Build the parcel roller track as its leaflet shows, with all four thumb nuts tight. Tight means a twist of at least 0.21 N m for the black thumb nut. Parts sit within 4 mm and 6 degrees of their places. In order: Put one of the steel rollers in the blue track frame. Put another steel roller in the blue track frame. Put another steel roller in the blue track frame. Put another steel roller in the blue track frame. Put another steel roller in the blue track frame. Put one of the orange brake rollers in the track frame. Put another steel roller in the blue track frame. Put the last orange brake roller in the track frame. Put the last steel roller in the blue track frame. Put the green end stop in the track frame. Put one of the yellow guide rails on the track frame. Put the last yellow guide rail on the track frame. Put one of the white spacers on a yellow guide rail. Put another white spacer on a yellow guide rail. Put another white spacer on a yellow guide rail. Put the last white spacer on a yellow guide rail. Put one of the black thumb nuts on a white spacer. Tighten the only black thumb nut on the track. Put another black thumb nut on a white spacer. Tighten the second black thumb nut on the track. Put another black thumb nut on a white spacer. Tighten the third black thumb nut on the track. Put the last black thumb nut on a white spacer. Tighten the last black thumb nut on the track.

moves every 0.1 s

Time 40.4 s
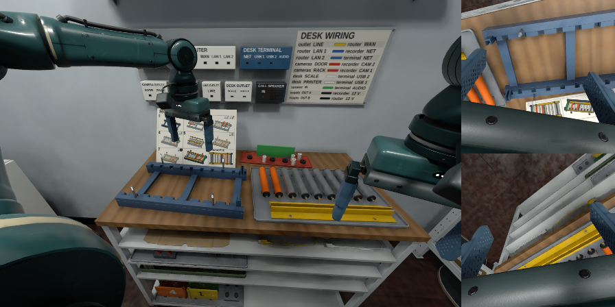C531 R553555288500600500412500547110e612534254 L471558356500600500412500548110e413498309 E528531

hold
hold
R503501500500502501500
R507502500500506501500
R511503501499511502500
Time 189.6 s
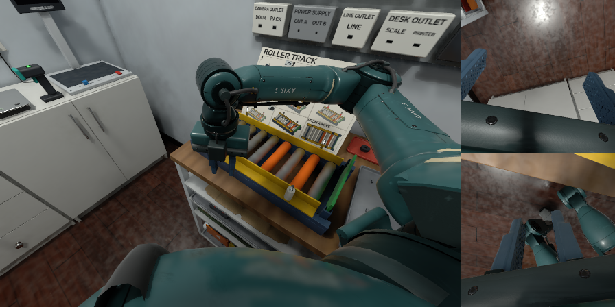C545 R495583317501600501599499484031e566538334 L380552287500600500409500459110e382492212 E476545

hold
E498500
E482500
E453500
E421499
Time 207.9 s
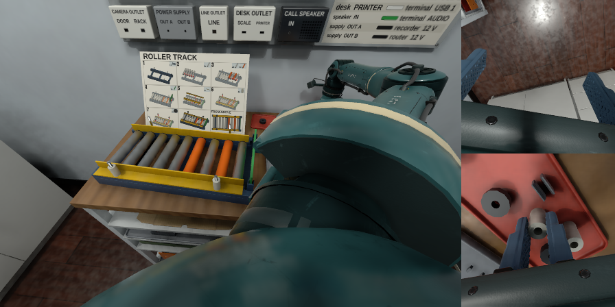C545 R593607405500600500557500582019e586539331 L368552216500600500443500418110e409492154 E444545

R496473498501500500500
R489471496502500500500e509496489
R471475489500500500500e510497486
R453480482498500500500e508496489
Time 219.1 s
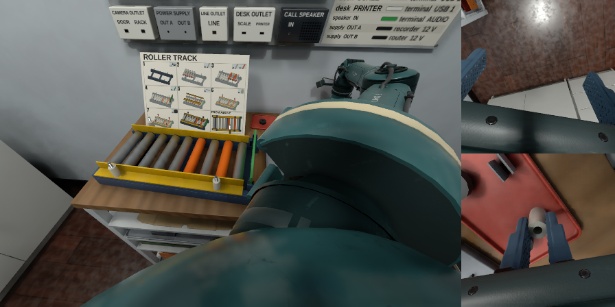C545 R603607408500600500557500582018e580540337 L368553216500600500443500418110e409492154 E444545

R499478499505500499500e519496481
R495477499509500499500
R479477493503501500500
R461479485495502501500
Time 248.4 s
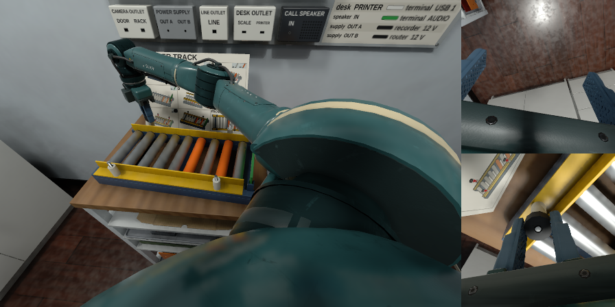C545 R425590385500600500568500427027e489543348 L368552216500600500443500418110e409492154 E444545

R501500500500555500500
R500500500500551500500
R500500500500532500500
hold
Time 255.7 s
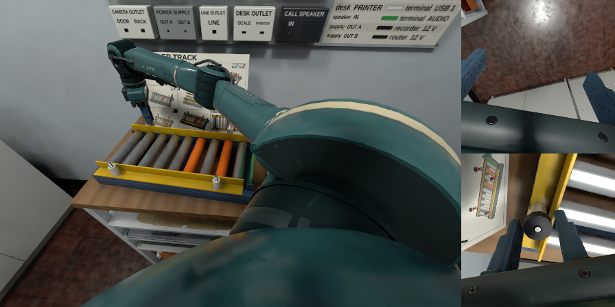C545 R425590384500600500540500408037e489544348 L368552216500600500443500418110e409492154 E444545

R500500500500449500500
R500500500500449500500
R500501500500449500500
R500500500500449500500
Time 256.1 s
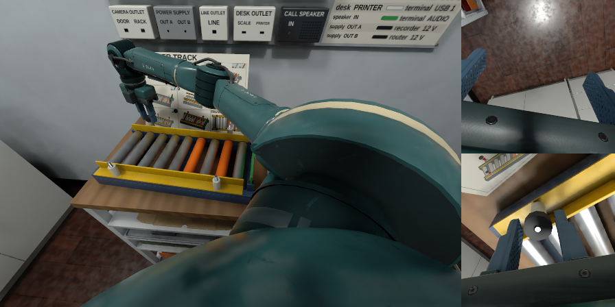C545 R425590385500600500593500462037e489543348 L368552216500600500443500418110e409492154 E444545

R500500500500449500500
R500500500500449500500
R500500500500449500500
R500500500500449500500
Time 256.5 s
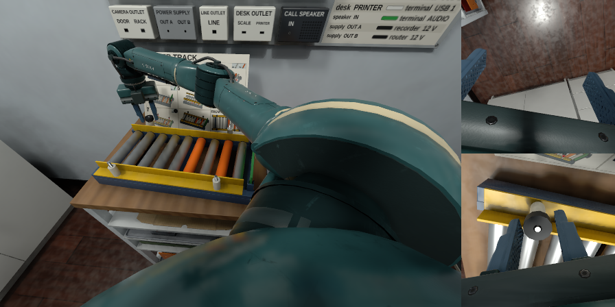C545 R424590385500600500596500529037e489542348 L368552216500600500443500418110e409492154 E444545

R500500500500449500500
R500500500500449501500
R500499500500449501500
R500500500500449500500
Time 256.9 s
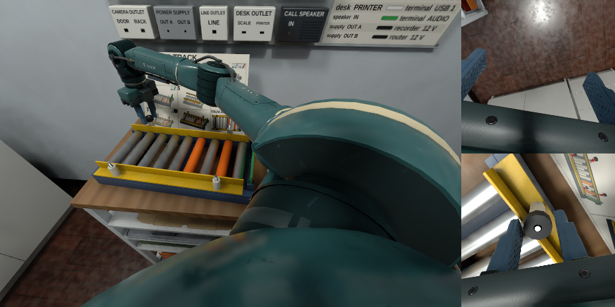C545 R424590385500600500539500592037e490542348 L368552216500600500443500418110e409492154 E444545

R500500500500449500500
R500500500500449500500
R500500500500449500500
R500500500500449500500
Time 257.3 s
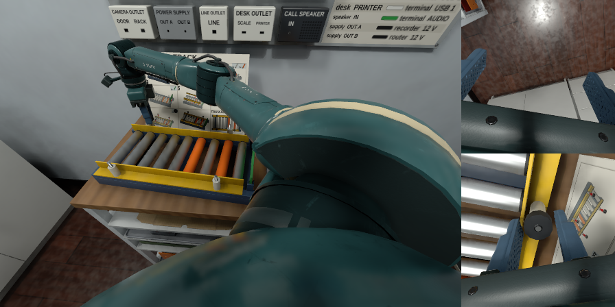C545 R424590385500600500464500593037e490541348 L368552216500600500443500418110e409492154 E444545

R500500500500449500500
R500500500500449500500
R500500500500449500500
R500500500500449500500
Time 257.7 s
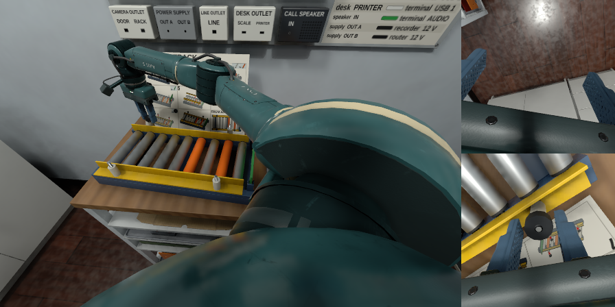C545 R424590384500600500409500541037e490541348 L368552216500600500443500418110e409492154 E444545

R500500500500453500479
R500500500500473500500
R500500500500499500500
R500500500500524500500
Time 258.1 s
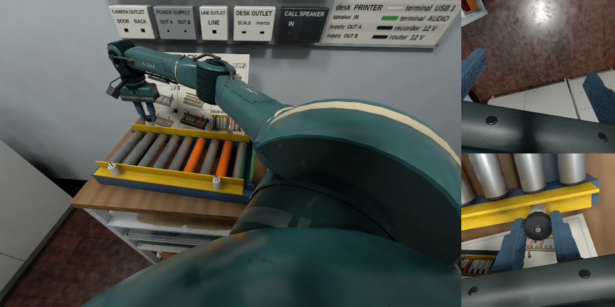C545 R424590384500600500401500512028e490541348 L368552216500600500443500418110e409492154 E444545

R500500500500541500500
R500500500500548500500
R500500500500549500500
R500500500500549500500
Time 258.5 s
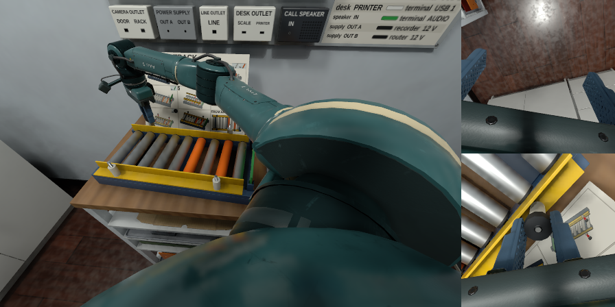C545 R424590385500600500437500577028e490541348 L368552216500600500443500418110e409492154 E444545

R500500500500549500500
R500500500500549500500
R500500500500549500500
R501500500500549500500e499505500
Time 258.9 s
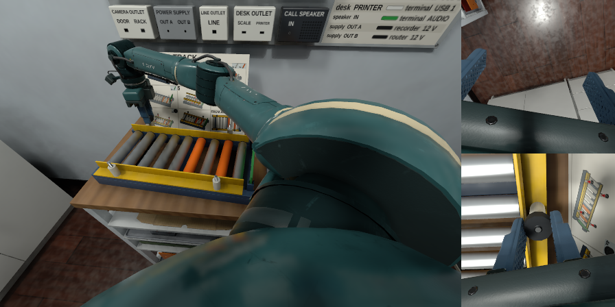C545 R424590385500600500497500600028e490541348 L368552216500600500443500418110e409492154 E444545

R501500500500549500500
R501500499500548500500
R500500499500549500500
R500500499499549500500
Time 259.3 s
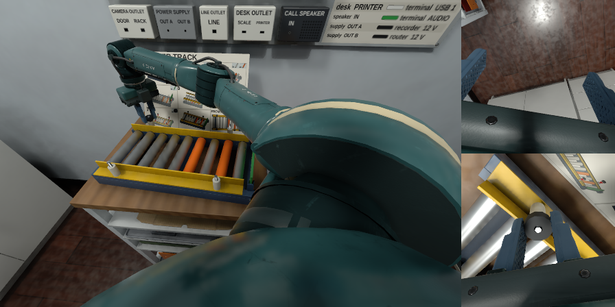C545 R424590385500600501565500576028e490542348 L368552216500600500443500418110e409492154 E444545

R500500499499549500500
R501500499500549500500
R501500499500549500500
R500500499499549500500
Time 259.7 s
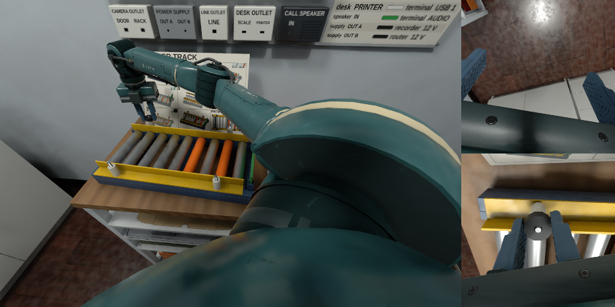C545 R424590385500600500600500502028e490543348 L368552216500600500443500418110e409492154 E444545

R500500499499547500500
R500500499500537500500
R500500499500527500500
R500500500500522500500
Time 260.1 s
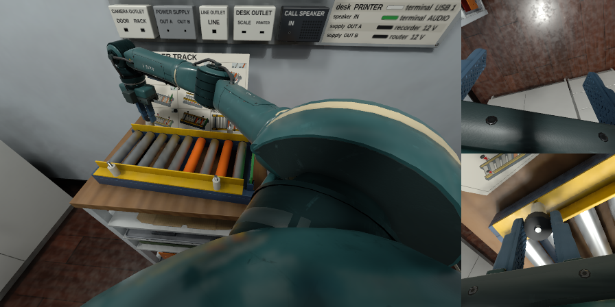C545 R425590385500600500590500455028e489543348 L368552216500600500443500418110e409492154 E444545

R500500500500521500500
R500500500500521500500
R500500500500522500500
R500500500500522500500
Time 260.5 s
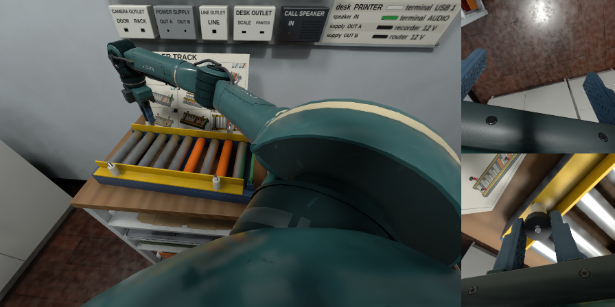C545 R425590385500600500568500426028e489543348 L368552216500600500443500418110e409492154 E444545

R500500500500521500500
R500500500500522500500
R500500500500521500500
R500500500500516500500
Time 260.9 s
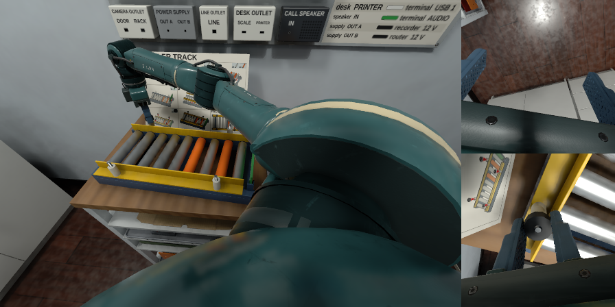C545 R425590385500600500546500411028e489544348 L368552216500600500443500418110e409492154 E444545

R500500500500499500500
hold
hold
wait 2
R500500500500504500500
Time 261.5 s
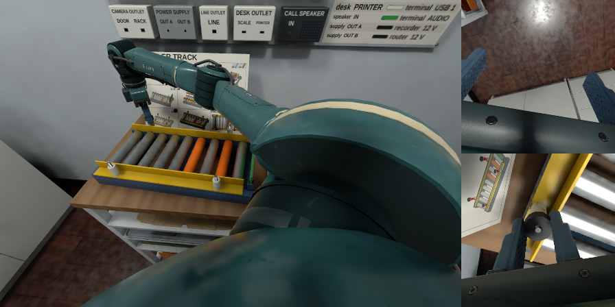C545 R425590385500600500546500411027e489544348 L368552216500600500443500418110e409492154 E444545

R500500500500508500500
R500500500500507500500
R500500500500504500500
hold
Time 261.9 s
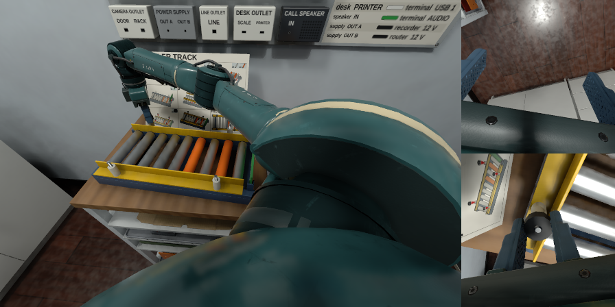C545 R425590384500600500541500409027e489544348 L368552216500600500443500418110e409492154 E444545

hold
R500500500500502500515
R500500500500502500513
R500500500500501500500
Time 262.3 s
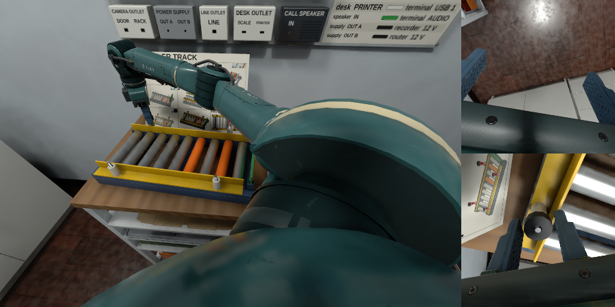C545 R425590384500600500539500408040e489544348 L368552216500600500443500418110e409492154 E444545

hold
R500495500500496500500
R501486500500490500500
R511481499500484500500
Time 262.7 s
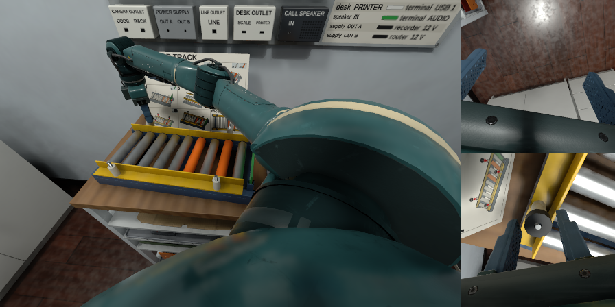C545 R425587384500600500546500411040e489542348 L368552216500600500443500418110e409492154 E444545

R530484498500480500500
R547490498499477500500
R558496498499474500500
R562499497500471500500
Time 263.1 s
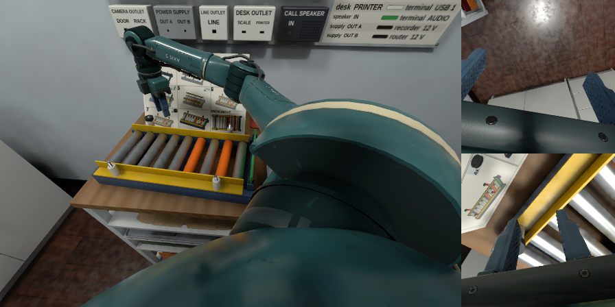C545 R443582384500600500573500432040e511544356 L368552216500600500443500418110e409492154 E444545

R564500497500469500500
R565501497499468500500
R564500497499467499500
R564499497499465499500
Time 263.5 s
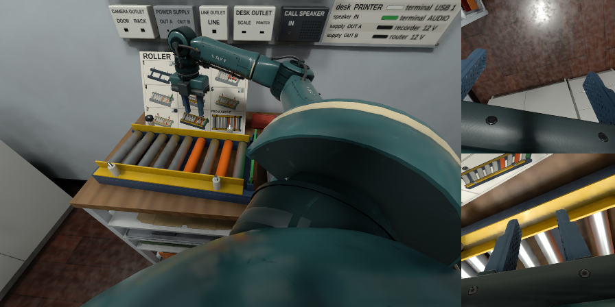C545 R471582383500600501596500473040e540544357 L368552216500600500443500418110e409492154 E444545

R564500498499464499500
R564500498499464500500
R564500498499463500500
R564501497500463500500
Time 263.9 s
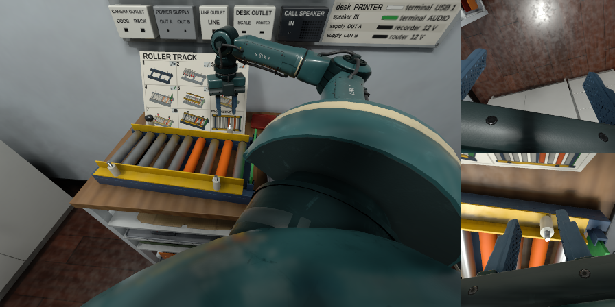C545 R495582382500600500598500521040e565538348 L368552216500600500443500418110e409492154 E444545

R564501497500464500500
R564502500500464499500e541484465
R564505504500464499500e534487466
R560510510499466500500e525492472
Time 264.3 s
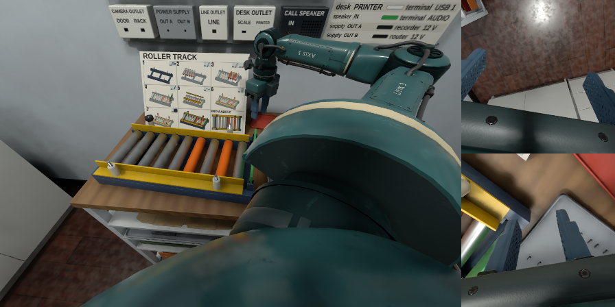C545 R527583382500600501567500574040e584531332 L368552216500600500443500418110e409492154 E444545

R557516518499467500500e517495479
R553522525500468500500e508499490
R549526530500470500500
R543526530500473499500
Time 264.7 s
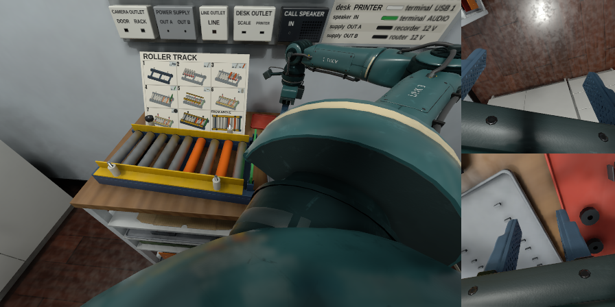C545 R550592392499600499526501596040e588530327 L368552216500600501443500418110e409492154 E444545

R538524528501475499500
R530519523501478500500
R521513516501481500500
R511508509500486499500
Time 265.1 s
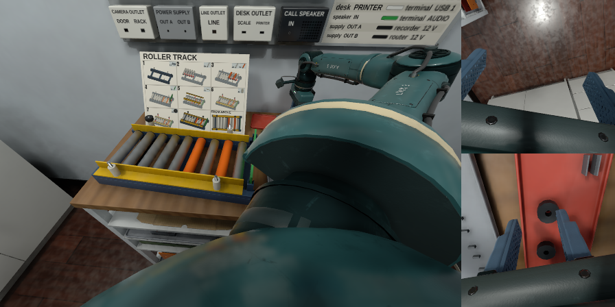C545 R564601402499600500493500600040e585532331 L368552216500600500443500418110e409492154 E444545

R504503504500494499500
hold
hold
hold
hold
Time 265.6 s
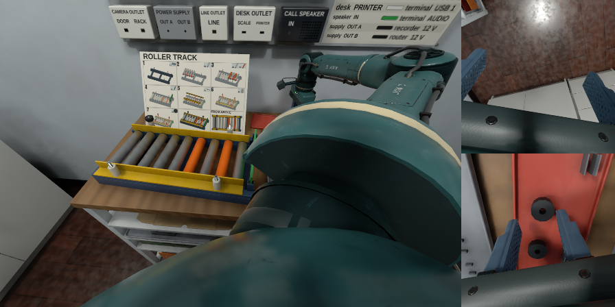C545 R565602403500600500488500599040e585532332 L368552216500600500443500418110e409492154 E444545

R500508502500503500500
R499516504500505500500
R499519503500504500500
R500518501
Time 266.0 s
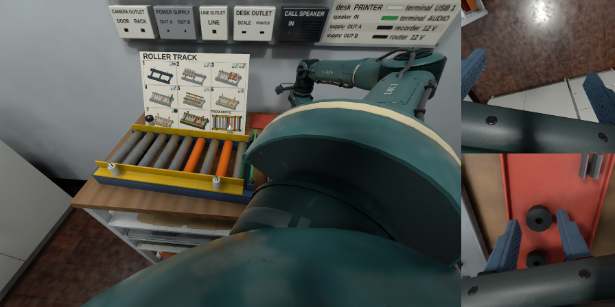C545 R565608404500600500493500600040e583533334 L368552216500600500443500418110e409492154 E444545

R500511500
hold
hold
R500500500500500500476
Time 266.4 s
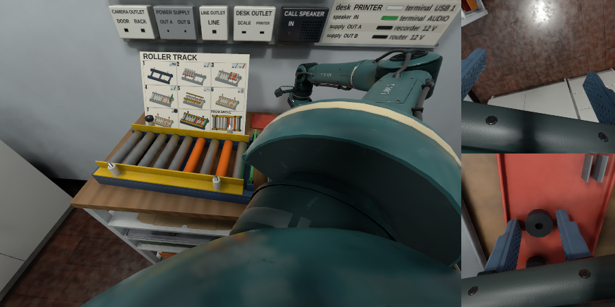C545 R565610404500600500493500600040e582533334 L368552216500600500443500418110e409492154 E444545

hold
hold
hold
hold
hold
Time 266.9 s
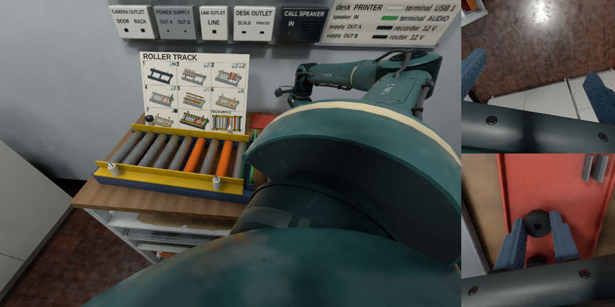C545 R565610404500600500493500600027e582533334 L368552216500600500443500418110e409492154 E444545

R500491499501494500500e505502495
R498482498501488500500
R487474491500485500500
R476469483499483500500
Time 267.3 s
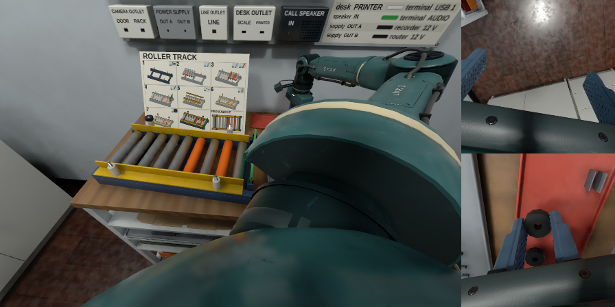C545 R561601401500600501475499597027e585533332 L368552216500600500443500418110e409492154 E444545

R467466476499481500500
R461465471500479500500
R458466469500477500500
R457469470499476500500e501501499
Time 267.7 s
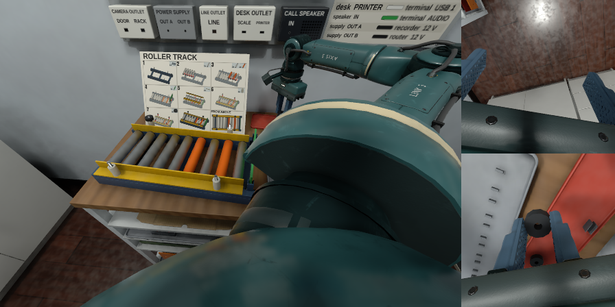C545 R544586389501600501445499583027e588530327 L368552216500600500443500418110e409492154 E444545

R453474470499475500500e496505506
R449479471499473501500e491506512
R446486472499472501500
R443491473499471500500
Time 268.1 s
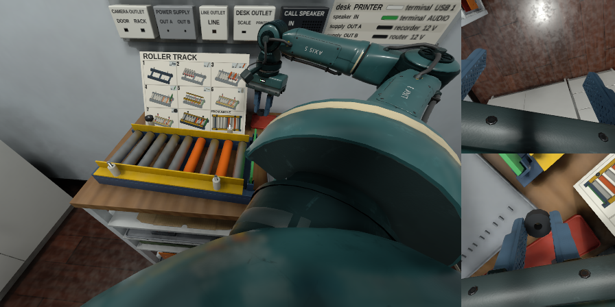C545 R521578376500600501416499554027e584532332 L368552216500600500443500418110e409492154 E444545

R443496474499471500500
R442498475499471500500
R442499475500470500500
R443499475500470500500
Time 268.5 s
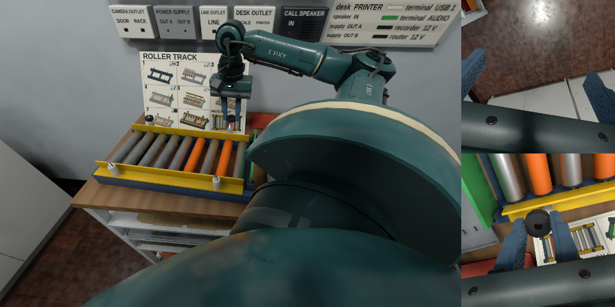C545 R496577365501600500401501512027e570536345 L368552216500600500443500418110e409492154 E444545

R443499475500470501500
R442499476500470501500
R443499476500471500500e444507520
R443499476500472500500e441506514
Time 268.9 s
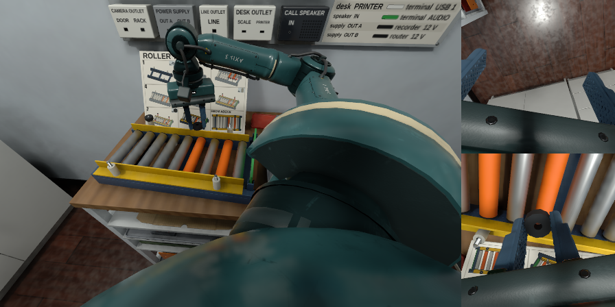C545 R474576355500600500404500472027e546541355 L368552216500600500443500418110e409492154 E444545

R444498476500473501500e441506509 Le500499500
R444501474499473500500e441500504
R443499475500474500500e442493500 Le500502500
R443498475500475501500e445485496
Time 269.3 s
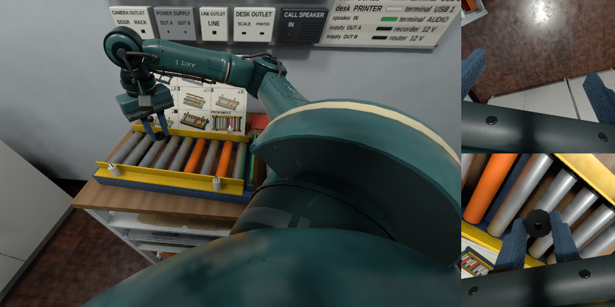C545 R446576343501600500427501432027e520542357 L368553216500600500443500418110e409492154 E444545

R444498475500477501500e445489491
R444497475500479501500e445492484
R449499478500481501500
R456499481500482501500
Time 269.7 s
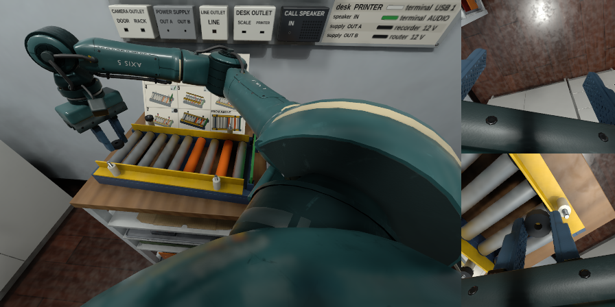C545 R423575332500600500452500412027e496537351 L368552216500600500443500418110e409492154 E444545

R468498486500484501500
R480499492500487501500
R491500497500493501500
hold
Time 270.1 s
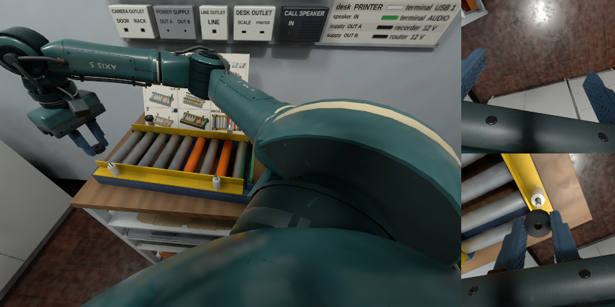C545 R415575329500600500466500406027e487536346 L368552216500600500443500418110e409492154 E444545

R500500501500500500500
hold
R500501500
R500506500
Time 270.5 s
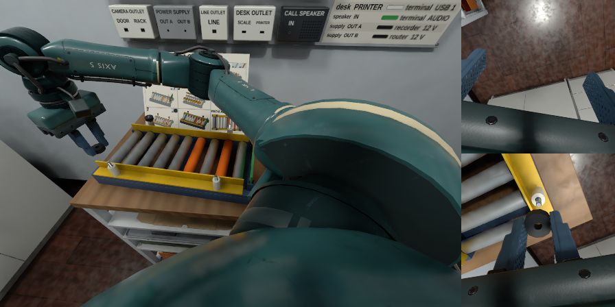C545 R415575329500600500466500406027e487536346 L368552216500600500443500418110e409492154 E444545

R501512500
R501516500
R501517500
R500514500
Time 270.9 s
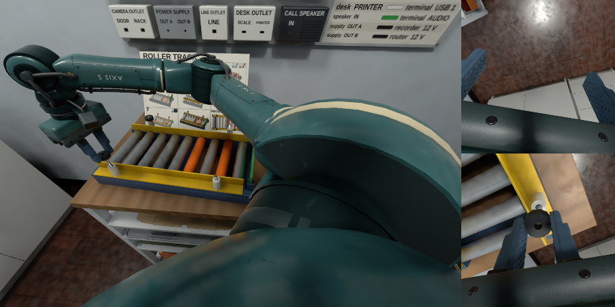C545 R416582329500600500466500406027e487539347 L368552216500600500443500418110e409492154 E444545

R500511499
R500508499
R500507500
R500504500
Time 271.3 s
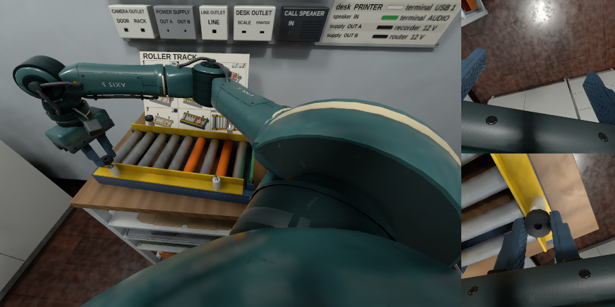C545 R416585329500600500466500406027e488541347 L368552216500600500443500418110e409492154 E444545

hold
hold
R500504500
R500507500500504500500
R500506500500522500500
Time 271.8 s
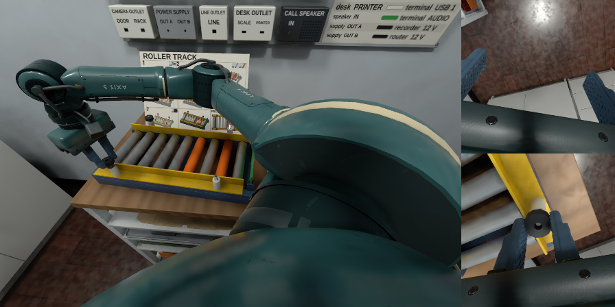C545 R416587329500600500464500407027e488542347 L368552216500600500443500418110e409492154 E444545

R500502500500542500500
R500501501500551500500
R500501501500553500500
R500501501500553500500
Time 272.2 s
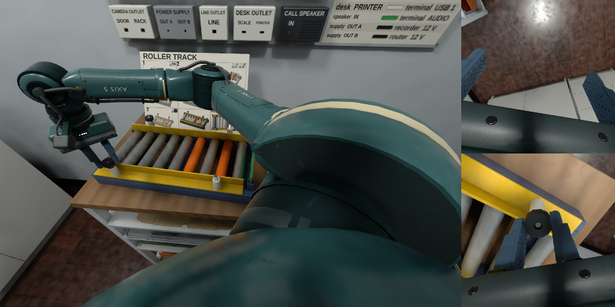C545 R415587329500600500412500452027e488543347 L368552216500600500443500418110e409492154 E444545

R500501501500553500500
R500501501500554500500
R500501501500553500500
R500501501500553500500
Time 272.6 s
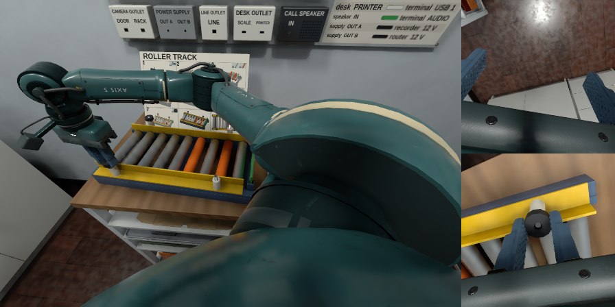C545 R415587329500600500405500530027e487544347 L368552216500600500443500418110e409492154 E444545

R500501501500554500500
R500501501500554500500
R500501501500553500500
R500501501500553500500
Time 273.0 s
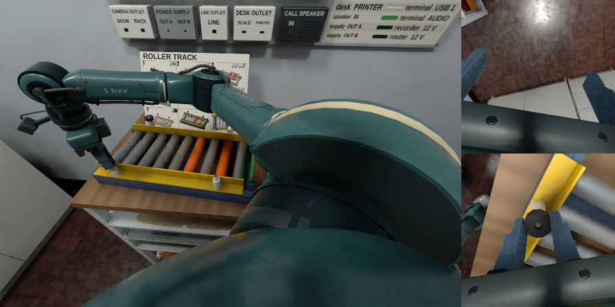C545 R415588329500600500456500590027e487545347 L368552216500600500443500418110e409492154 E444545

R500501501500553500500
R500501501500553500500
R500501501500553500500
R500501501500553500500
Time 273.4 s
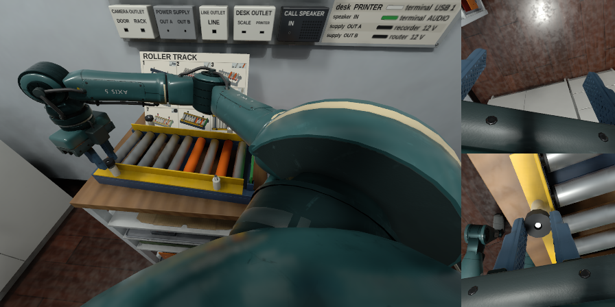C545 R415588329500600500535500594027e487546347 L368552216500600500443500418110e409492154 E444545

R500501501500553500500
R500501501500554500500
R500501501500553500500
R500501501500553500500
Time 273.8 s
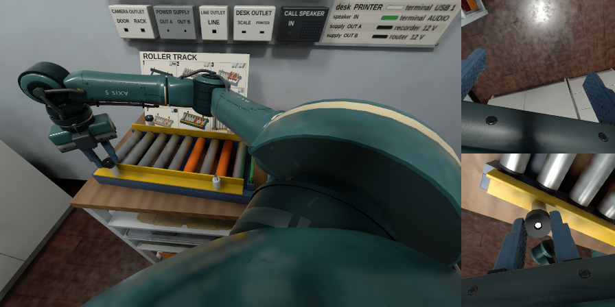C545 R415588329500600500592500540027e487548346 L368552216500600500443500418110e409492154 E444545

R500501501500553500500
R500501501500553500500
R500501501500554500500
R500501501500554500500
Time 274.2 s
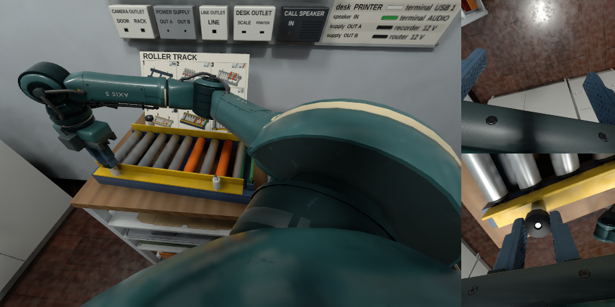C545 R416588329500600500592500461027e487549346 L368552216500600500443500418110e409492154 E444545

R500501501500549500500
R500500501500530500500
R500500501500511500500
hold
